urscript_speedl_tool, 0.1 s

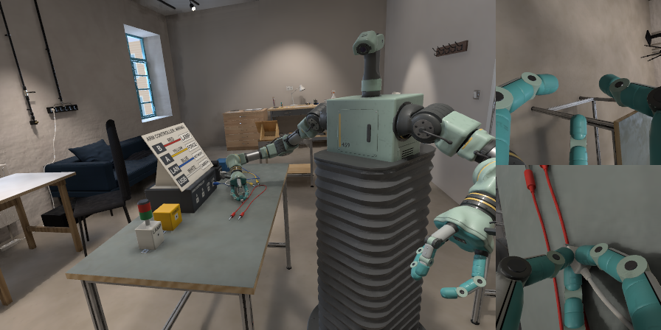R -80 530 1304, 12 63 -77, -9 78 62, 7, tips 0 -14 147, 11 -1 145, -11 0 145. L 297 357 431, -72 62 -31, -57 -79 -25, 46, tips 0 31 147, 26 -15 146, -27 -15 146. Base. Camera 546, -2 27 96, 100 9 0

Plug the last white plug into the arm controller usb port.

speedl(in_tool([0.000, 0.000, 0.000, 0.00, 0.00, 0.00]), a=5) # right
rq_move(227) # right
set_thumb([0.000, 0.000, 0.000]) # right
set_index([0.000, 0.000, 0.000]) # right
set_middle([0.000, 0.000, 0.000]) # right
speedl(in_tool([0.000, 0.000, 0.000, 0.00, 0.00, 0.00]), a=5) # left
rq_move(173) # left
set_thumb([0.000, 0.000, 0.000]) # left
set_index([0.000, 0.000, 0.000]) # left
set_middle([0.000, 0.000, 0.000]) # left
set_base([0.000, 0.000, 0.00])
